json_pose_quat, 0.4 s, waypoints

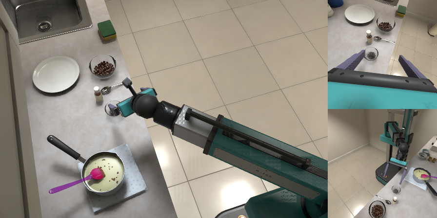R 645 477 101, 66 15 -74, 23 -97 1, 128. Camera -50 545 1167, 49 -15 -86, -31 -95 -1
{"arm": {"position": [0.645, 0.477, 0.101], "rotation": [0.037, -0.926, -0.110, -0.358], "gripper": 0.128}}

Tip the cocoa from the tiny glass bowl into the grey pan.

{"arm": {"position": [0.637, 0.520, 0.075], "rotation": [0.082, -0.907, -0.216, -0.353]}}
